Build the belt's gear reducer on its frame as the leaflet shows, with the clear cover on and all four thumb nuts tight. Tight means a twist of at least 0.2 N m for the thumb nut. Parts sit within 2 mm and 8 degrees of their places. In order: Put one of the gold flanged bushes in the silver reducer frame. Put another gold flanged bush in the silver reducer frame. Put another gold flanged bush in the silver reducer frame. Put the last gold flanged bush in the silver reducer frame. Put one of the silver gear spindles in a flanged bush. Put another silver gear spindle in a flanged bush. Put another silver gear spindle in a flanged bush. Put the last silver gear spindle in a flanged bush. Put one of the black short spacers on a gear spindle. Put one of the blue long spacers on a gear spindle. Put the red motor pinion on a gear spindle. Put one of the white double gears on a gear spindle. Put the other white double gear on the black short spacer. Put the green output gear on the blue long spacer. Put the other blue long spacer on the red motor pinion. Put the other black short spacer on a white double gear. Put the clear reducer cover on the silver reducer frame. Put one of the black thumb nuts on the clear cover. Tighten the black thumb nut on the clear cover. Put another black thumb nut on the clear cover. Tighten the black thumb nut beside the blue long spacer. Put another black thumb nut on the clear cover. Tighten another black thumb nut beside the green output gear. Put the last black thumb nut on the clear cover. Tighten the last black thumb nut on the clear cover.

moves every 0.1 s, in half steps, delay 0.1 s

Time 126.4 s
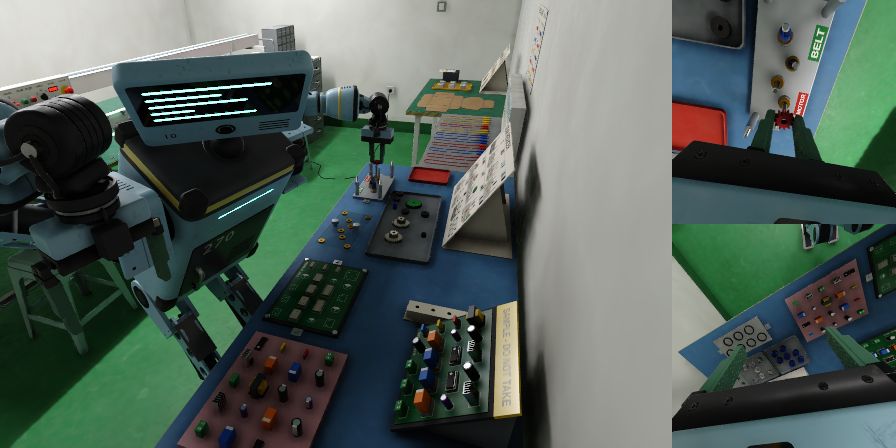C531 R431589350500600500558500581110e359557363 L534651617500600500407500536026e458594609

L500510500
L500510500
L500512500
L500512500
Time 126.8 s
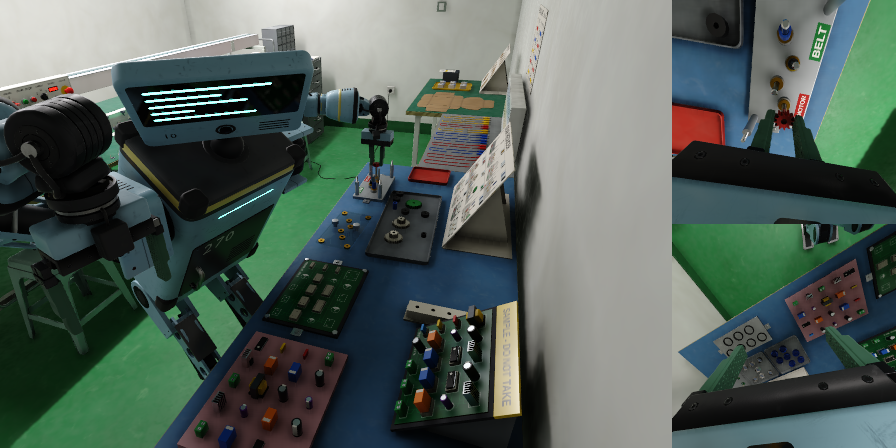C531 R431589350500600500558500581110e359557363 L534653617500600500407500536026e458594609

L500512500
L500510500
L500510500
L500512500e502512502
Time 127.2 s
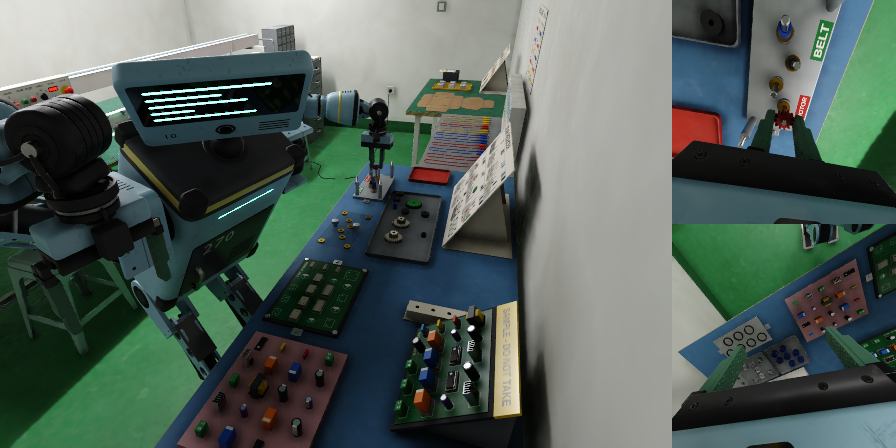C531 R431589350500600500558500581110e359557363 L534656617500600500407500536026e458595609

L500512500
L500512500
L500510500
L500510500
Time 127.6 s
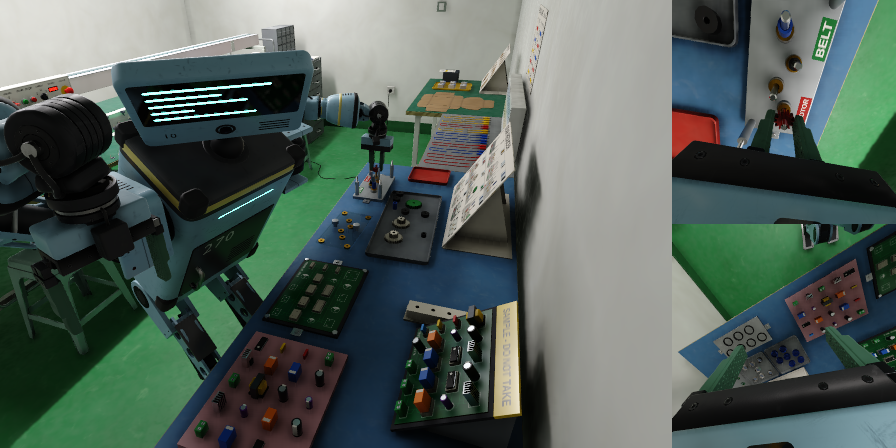C531 R431589350500600500558500581110e359557363 L534659617500600500407500536026e458596609

L500512500
L500512500
L500510500
L500510500
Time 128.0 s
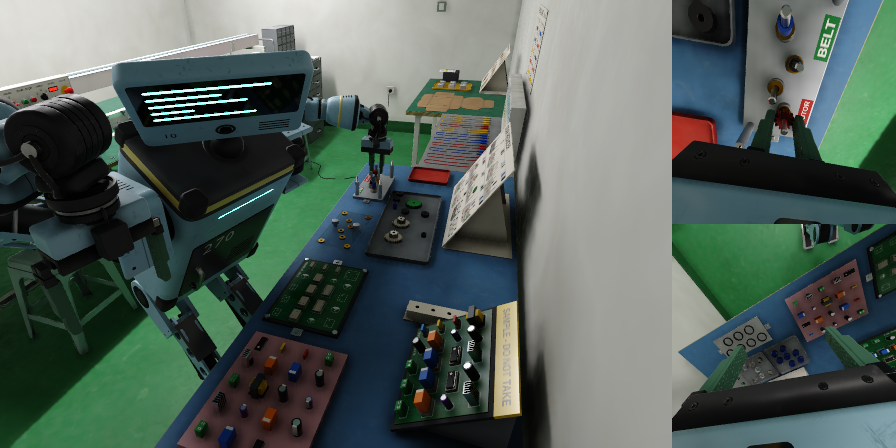C531 R431589350500600500558500581110e359557363 L534661617500600500407500536026e458597609

L500512500
L500512500
L500510500
L500506500
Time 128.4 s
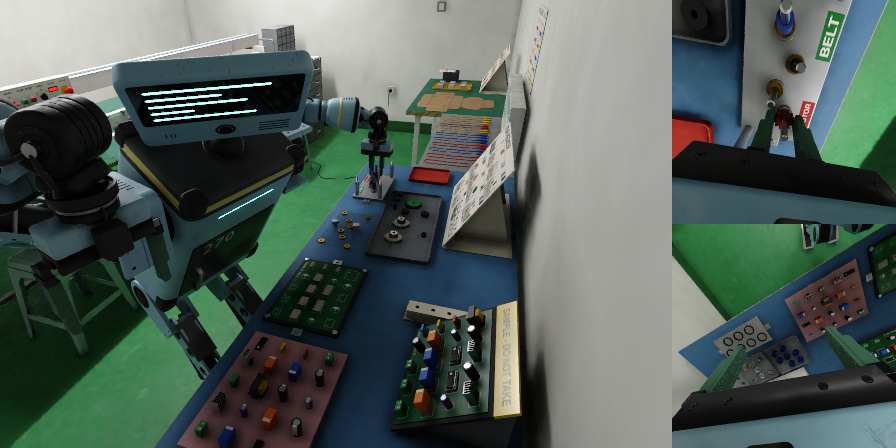C531 R431589350500600500558500581110e359557363 L534663617500600500407500536026e458597609

hold
hold
L500500500
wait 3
L500500500500500500514
L500500500500500500508
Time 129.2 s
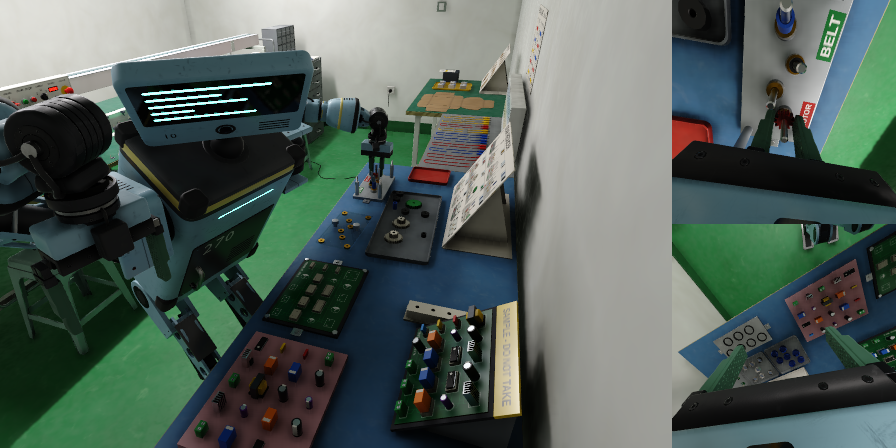C531 R431589350500600500558500581110e359557363 L534664617500600500407500536026e458597609

hold
hold
hold
L500494500
L500484500
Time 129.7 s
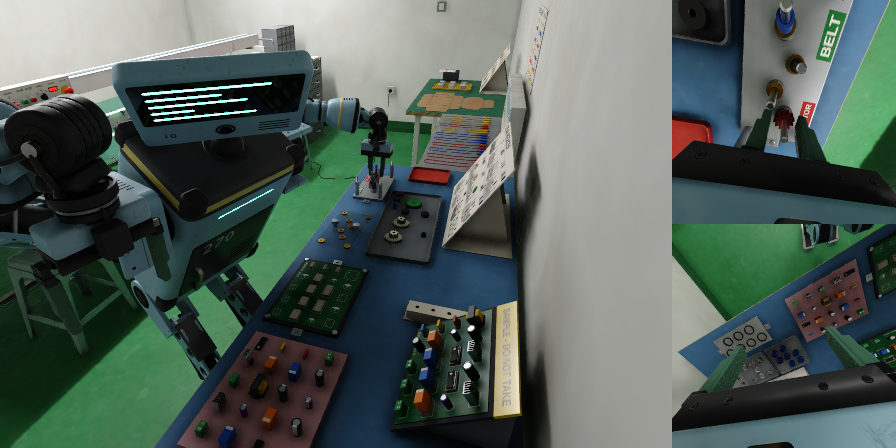C531 R431589350500600500558500581110e359557363 L534663617500600500407500536034e458597609

L500462500
L500442500
L500430500e500484498
L500430500e500486498
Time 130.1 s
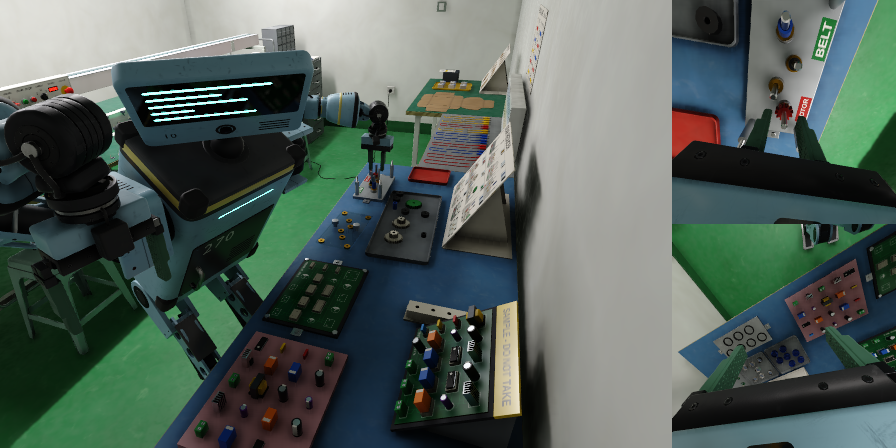C531 R431589350500600500558500581110e359557363 L534654617500600500407500536034e458594609

L500446500
L500466500
L500484500
hold
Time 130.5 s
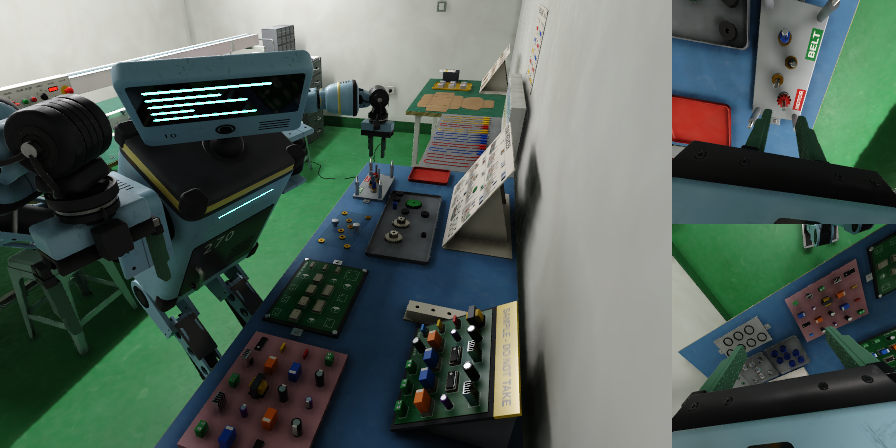C531 R431589350500600500558500581110e359557363 L534643617500600500407500536034e458591608

hold
hold
B494500500
B482502500
B467503500
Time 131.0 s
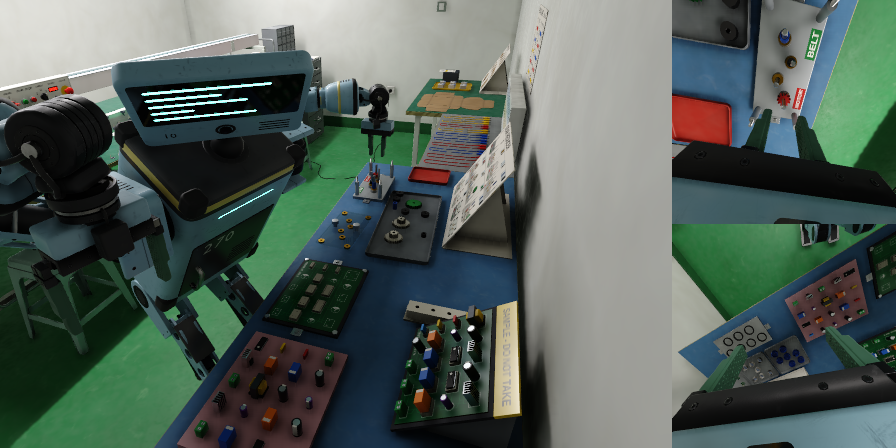C531 R430589351500600500558500581110e356557365 L533643618500600500407500536034e455591610

B454504499
B446504499
B442505499
B443505500
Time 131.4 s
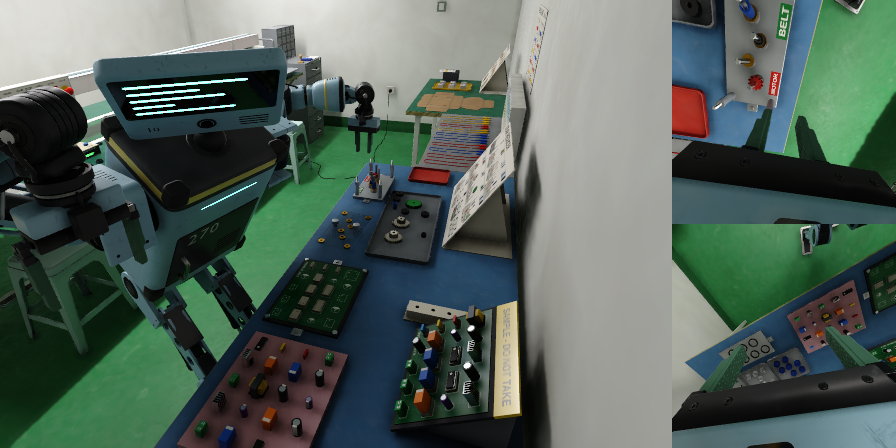C531 R413588365500600500558500581110e339557380 L517643632500600500407500536034e438591625

B449504500
B458503499
B470503499
B485502500
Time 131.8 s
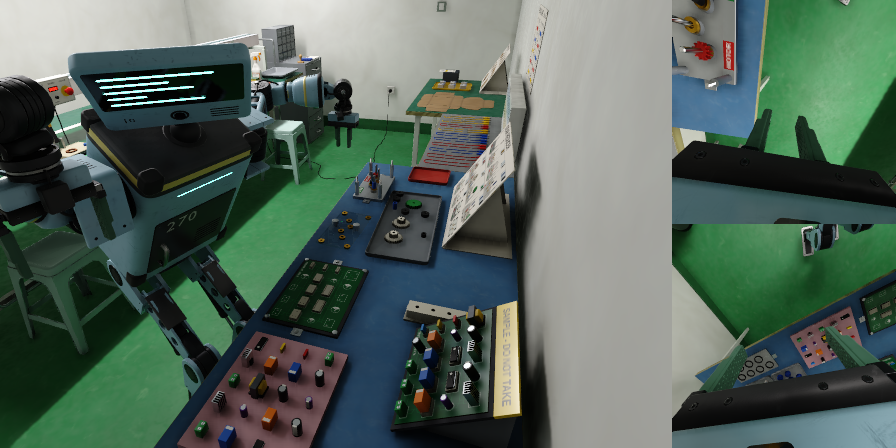C531 R396588379500600500559500581110e324557392 L501643645500600500407500536034e424591637

hold
hold
hold
hold
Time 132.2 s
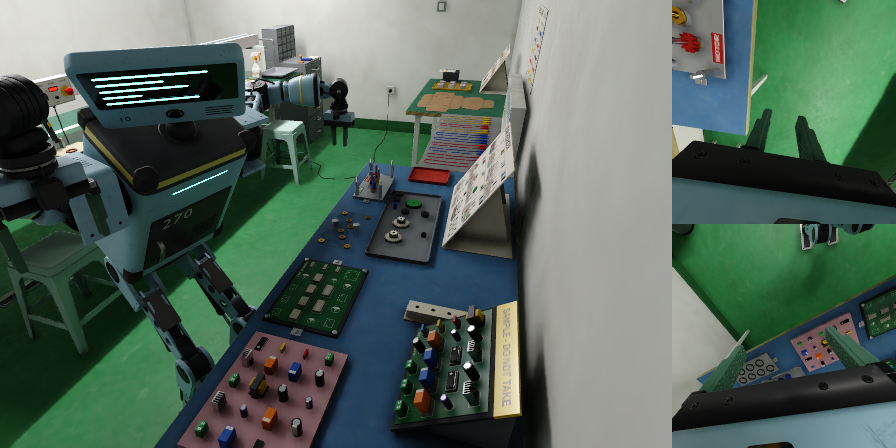C531 R396589379500600500559500581110e323557393 L500643646500600500407500536034e423591638

hold
hold
hold
L503500490500502500500
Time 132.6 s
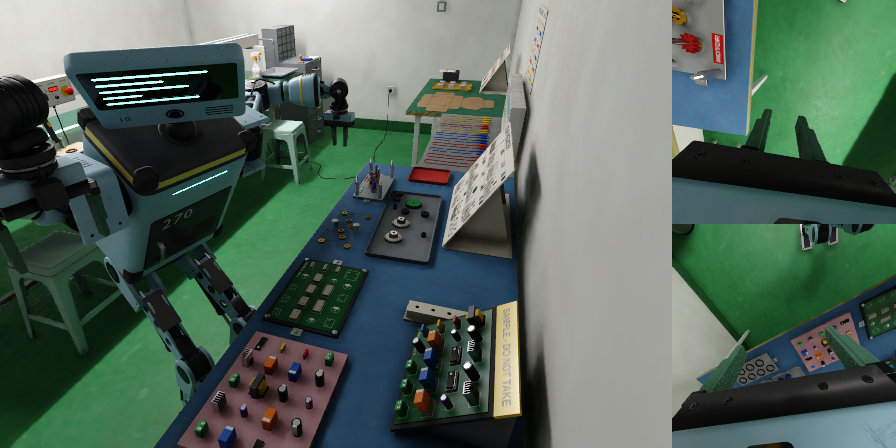C531 R396589380500600500559500581110e323557393 L500643646500600500407500536034e423591638

L506500477500504500500
L513500454500510500500
L519502434500514500500
L525502415500516500500
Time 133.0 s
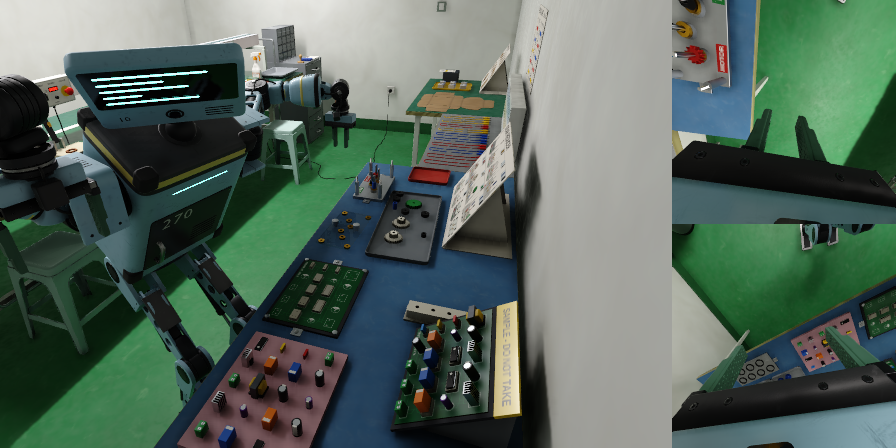C531 R396589380500600500559500581110e323557393 L502643639500600500409500541034e425590638

L528502403500518500500e538504500
L529502398500520500500e546512501
L529502398498520500500
L529502398498520500500
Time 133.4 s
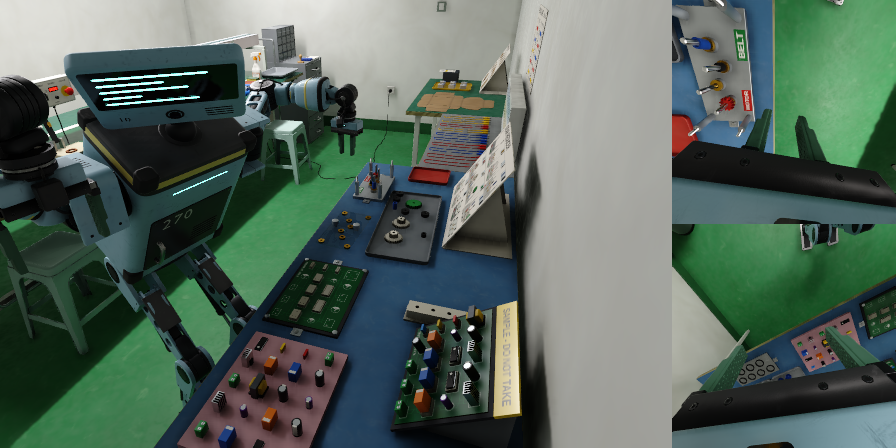C531 R396588380500600500559500581110e323557393 L508644618500600500415500553034e435592638

L529502396500520500500
L529500396500520500500
L529502398500522500500e580520481
L529502398500522500500e584526477
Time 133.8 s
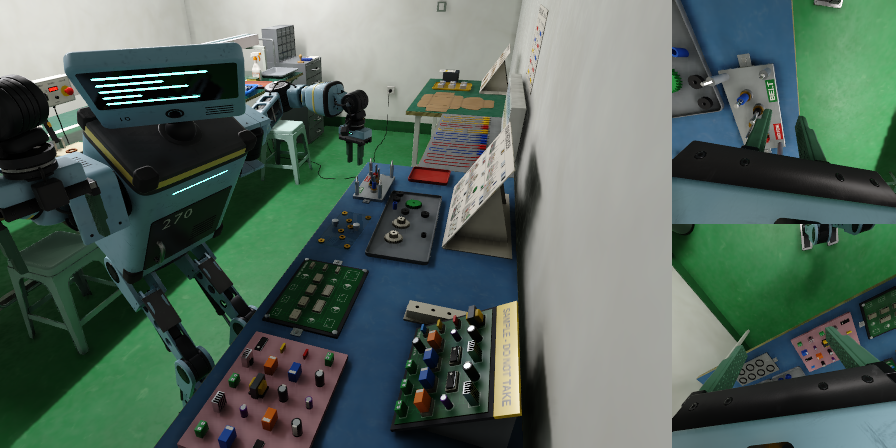C531 R396589380500600500559500581110e323557393 L515644595500600501425500566034e452594635

L531502398498522500504e589526468
L529502396498522500500e589528462
L529502396500520500500
L529502398500522500500
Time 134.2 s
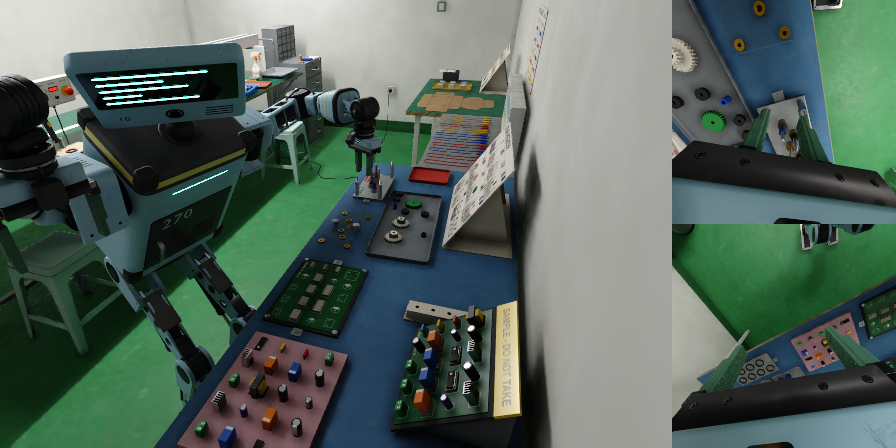C531 R396589380500600500559500581110e323557393 L522644573500600500437500577038e472600627

L529502398500522500500
L529502398500520498500
L529502396500520498500
L529502396500520500503
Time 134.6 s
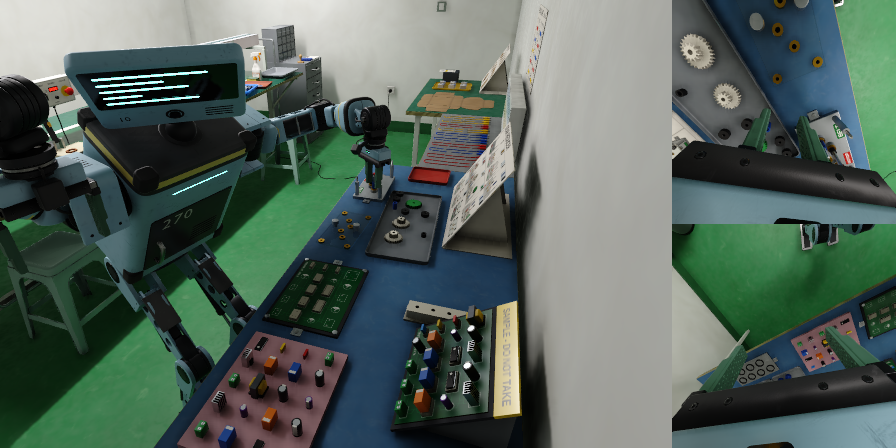C531 R396589380500600500559500581110e323557393 L529645550500600500450500586038e491608611

L531502398498520500500e563520413
L531502398498520498495e555518410
L530506400500520498500e548516406
L524526409500518500500
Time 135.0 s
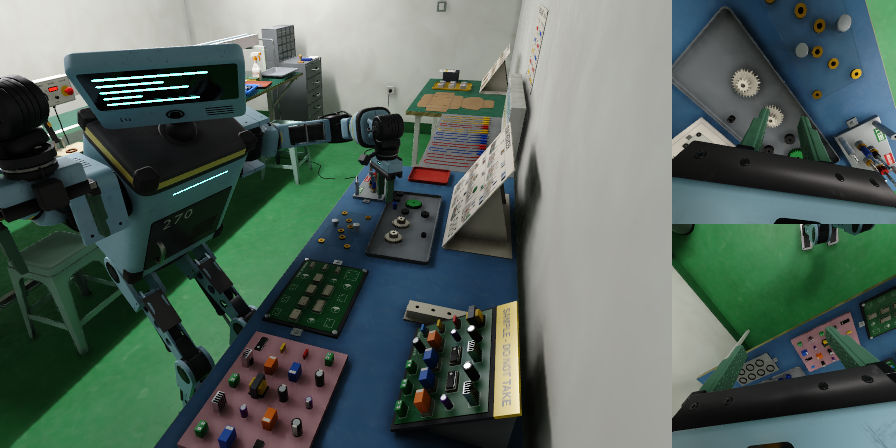C531 R396588380500600500559500581110e323557393 L535645528500600500464500593036e503613591

L520540425500516500500
L513548454500510498500
L506546479
L501532494
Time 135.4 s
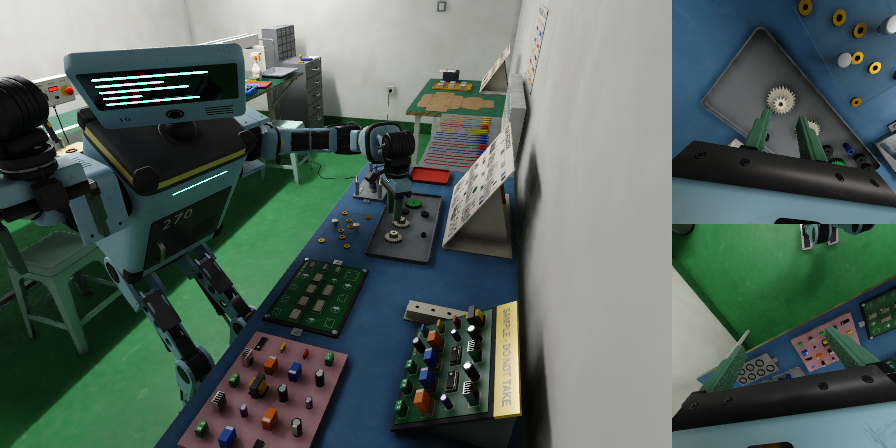C531 R396589380500600500559500581110e323557393 L539654514500600501473499596036e507617581

L502518500
hold
hold
hold
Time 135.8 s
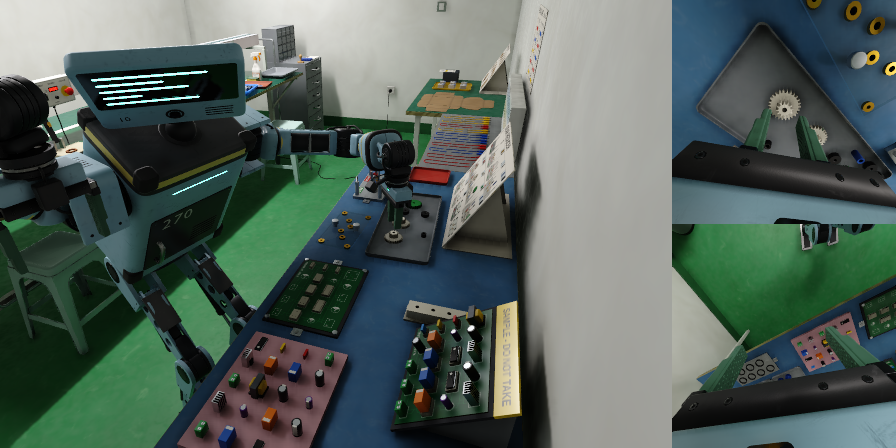C531 R396589380500600500559500581110e323557393 L540657514500600500473500596036e507618581

hold
hold
L500510500
L500520502
L500532502
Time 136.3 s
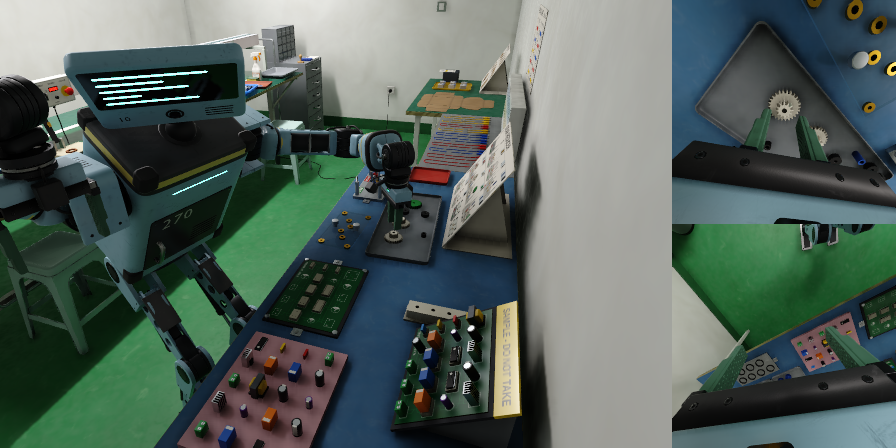C531 R396589380500600500559500581110e323557393 L540659514500600500473500596036e506619582

L500538500
L500534500
L500522500
L500510500
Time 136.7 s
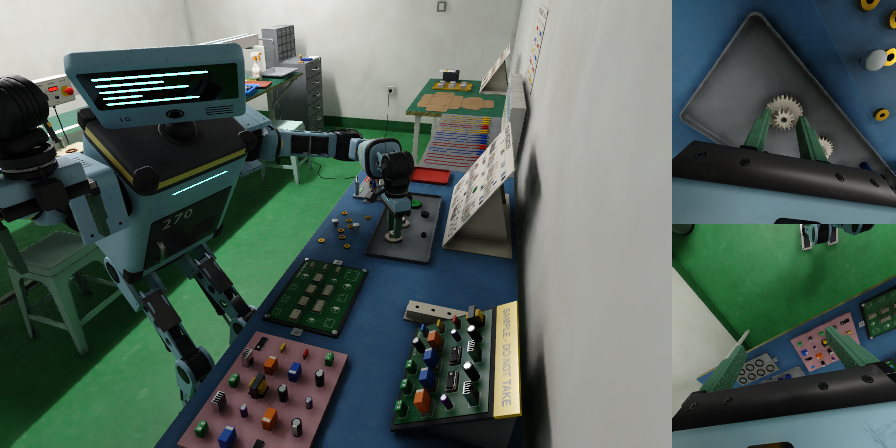C531 R396589380500600500559500581110e323557393 L540666514500600500473500596036e506621582

hold
L500500500
L498500500500500500464
hold
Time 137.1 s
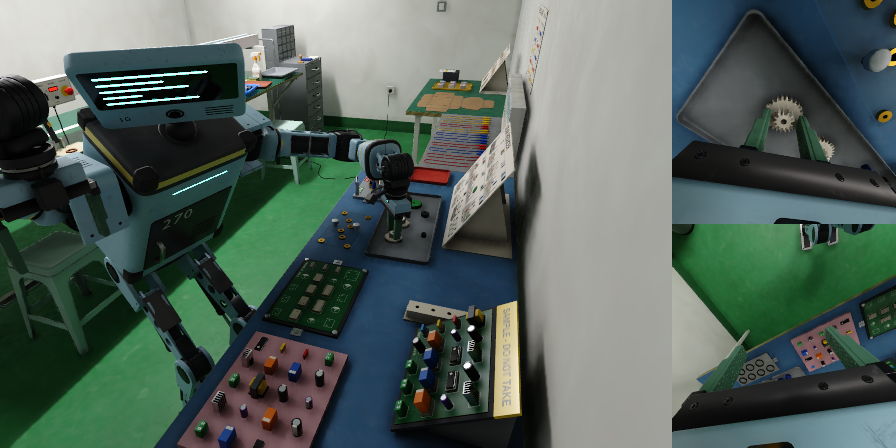C531 R396589380500600500559500581110e323557393 L540667514500600500473500596027e506621582

L500500500
hold
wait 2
L500490500
L500474500
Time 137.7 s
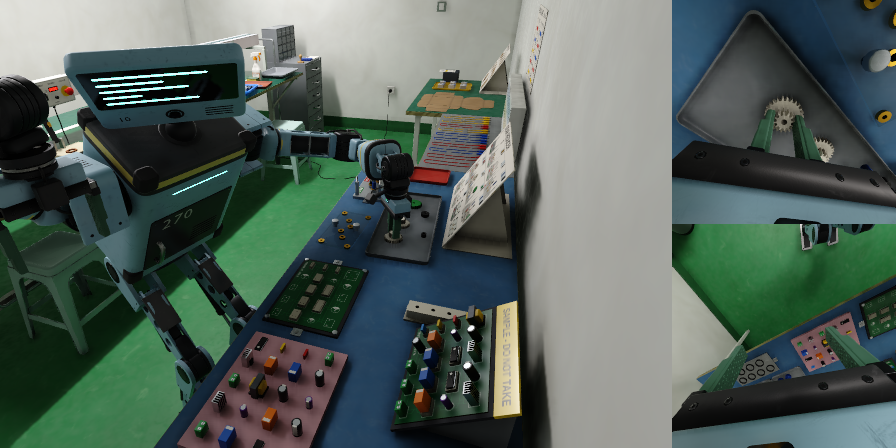C531 R396589380500600500559500581110e323557393 L540667514500600500473500596026e506621582

L500448500
L500426504
L500412520500498500500
L498412540500494502500e495454529
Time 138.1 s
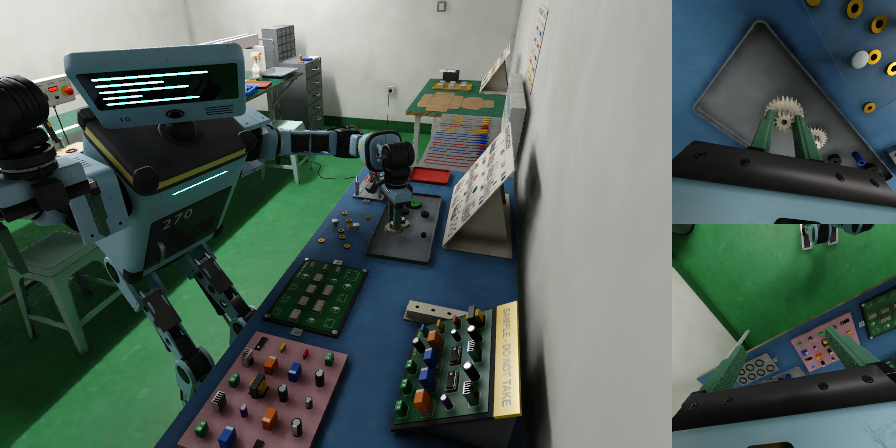C531 R396589380500600500559500581110e323557393 L540654515501600500473500596026e506616583

L497436569500482502500e484454554
L498464595500472500500
L497488607500470500500
L496498611500470502500
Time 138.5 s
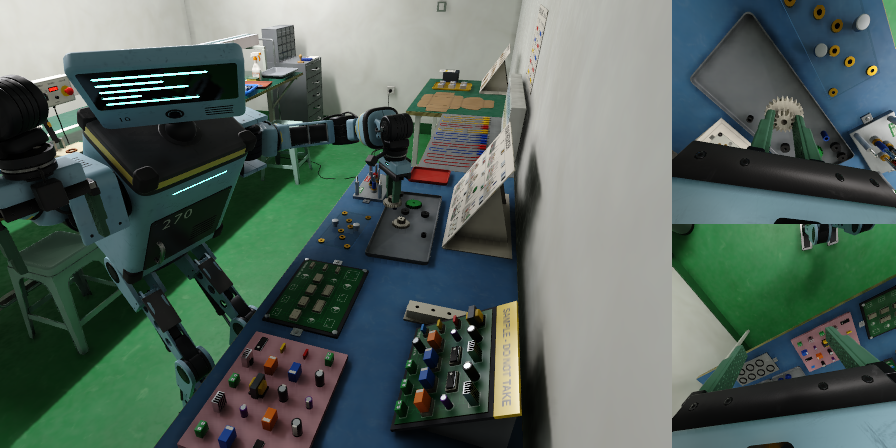C531 R396589380500600500559500581110e323557393 L539642532501600500458500591026e500609598

L498500611500470502500
L498498611500470500500
L496500611502468500500
L496500609502468500500
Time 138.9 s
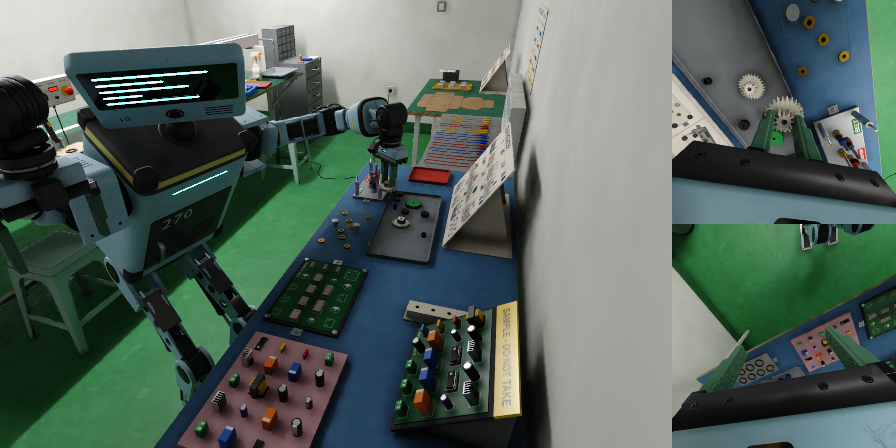C531 R396589380500600500559500581110e323557393 L538642556500600500439500579026e488606614

L498500609500470500500
L498500611500470500500
L496500611500470500500
L498500609500472500500
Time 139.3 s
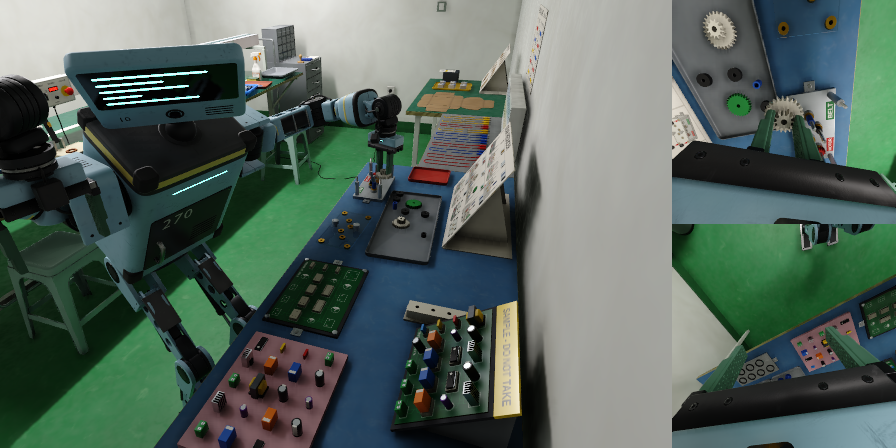C531 R396589380500600500559500581110e323557393 L537642580500600500422500562026e474601626

L497500607500472500500
L498502599502474500500e458492523
L498508575502480500500
L499516548500486500500
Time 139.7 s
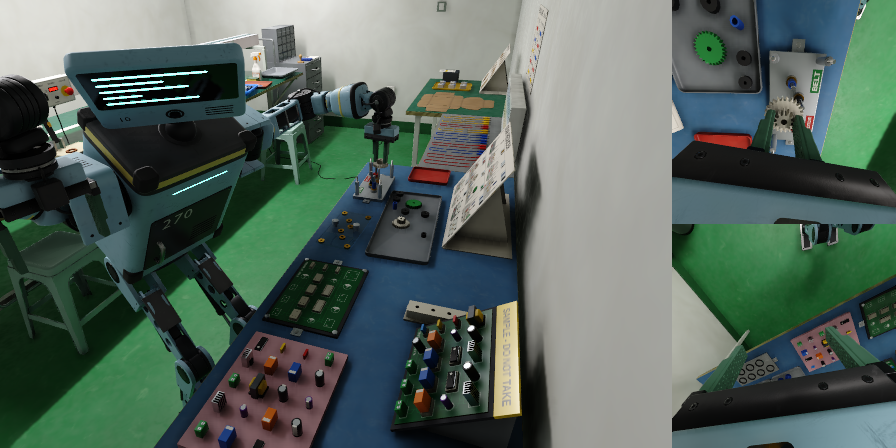C531 R396589380500600500559500581110e323557393 L536642603500600500411500545026e464599631

L499518526
L499512510
L500506500
hold
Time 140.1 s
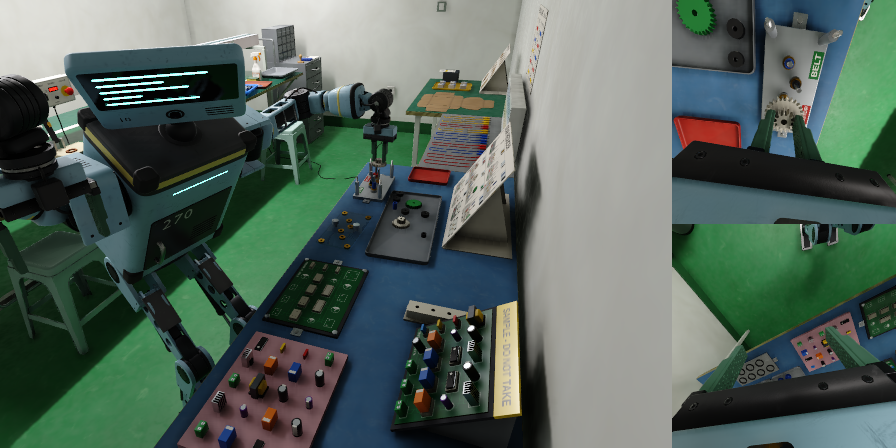C531 R396589380500600500559500581110e323557393 L536645608500600500409500541026e463598631

hold
L500500500
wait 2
L500502500500498500500
L500506500500496500500
L500508500500496500500
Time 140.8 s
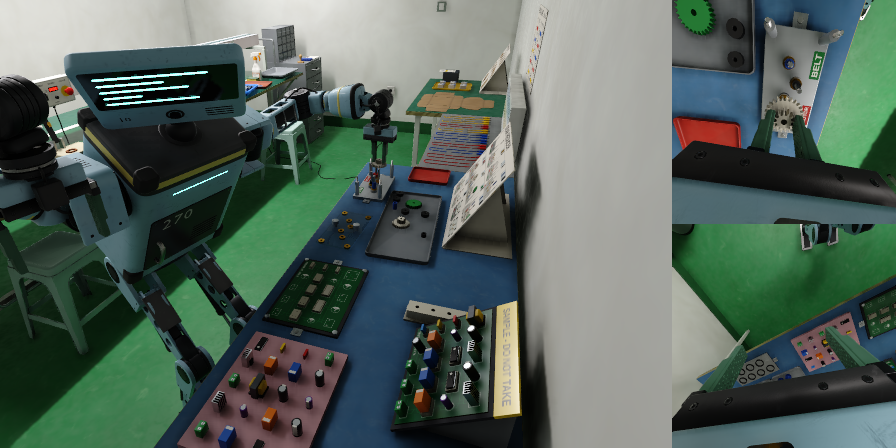C531 R396589380500600500559500581110e323557393 L536646608500600500409500541026e463598631

L502510502500496500500
L502510502500496500500
L500512500500496500500
L500512500
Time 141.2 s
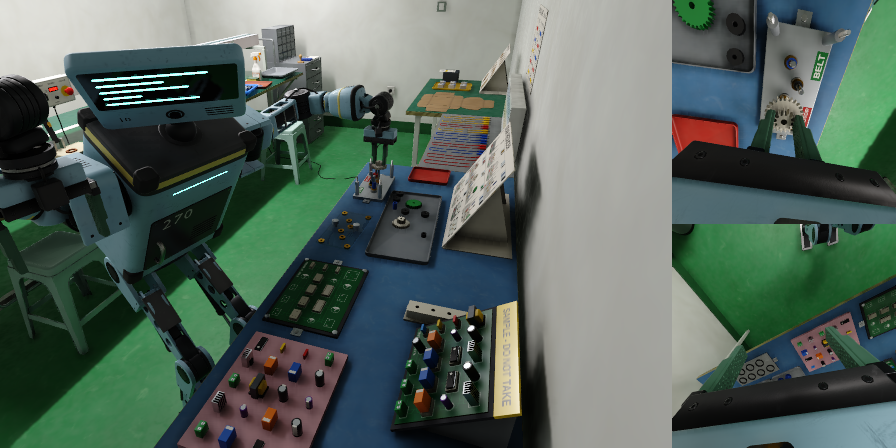C531 R396589380500600500559500581110e323557393 L536648608500600500408500538026e463598631

L500510500
L500510500
L500512500
L500512500
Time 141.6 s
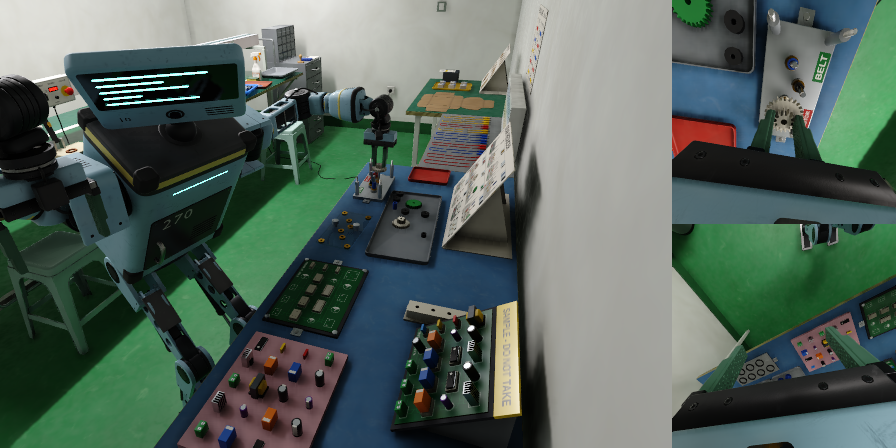C531 R396589380500600500559500581110e323557393 L536651608500600500407500537026e463598631

L500510500
L500510500
L500512500
L500512500
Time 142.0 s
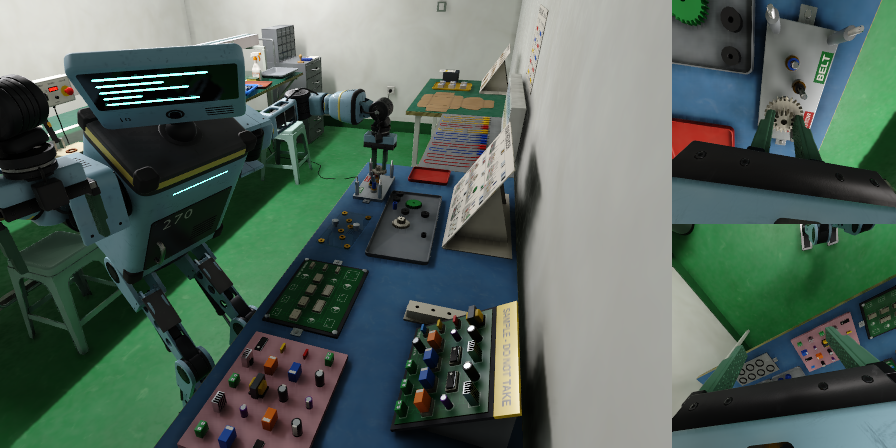C531 R396589380500600500559500581110e323557393 L536653608500600500407500537026e463598631

L500510500
L500510500
L500510500
L500512500
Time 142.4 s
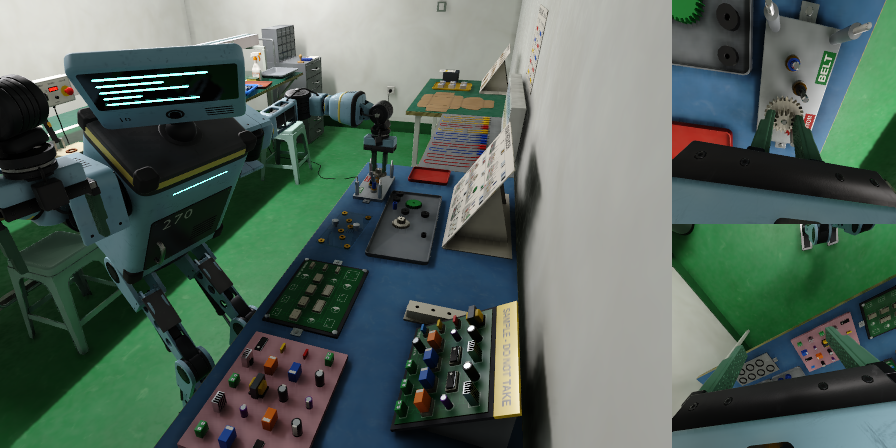C531 R396589380500600500559500581110e323557393 L536656608500600500407500537026e463598631

L500512500
L500510500
L500510500
L500512500
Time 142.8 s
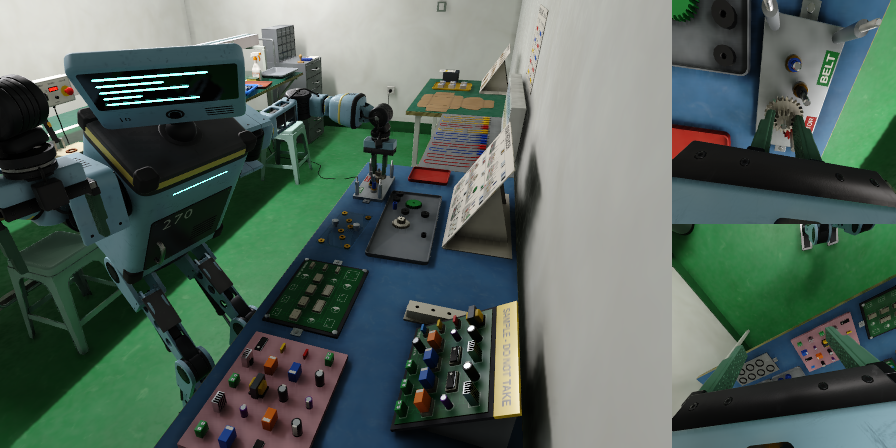C531 R396589380500600500559500581110e323557393 L536658608500600500407500537026e463598631

L500512500
L500510500
L500508500
L500506500
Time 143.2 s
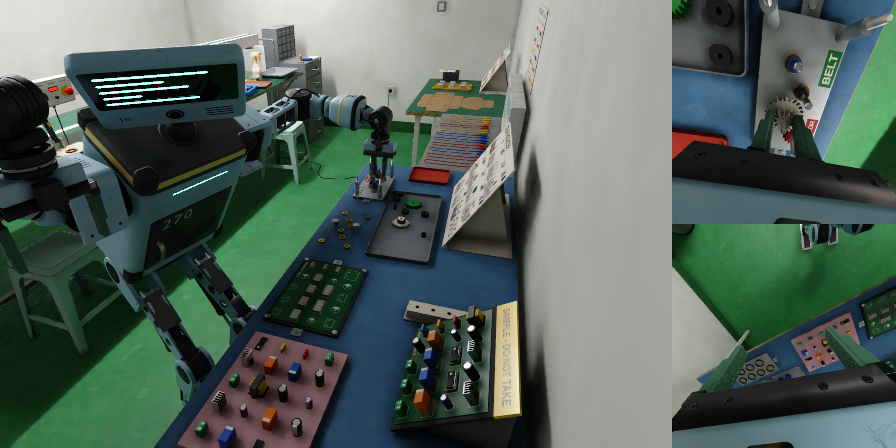C531 R396589380500600500559500581110e323557393 L536660608500600500407500537026e463598631

hold
hold
L500502500500500500514
L500502500500500500508
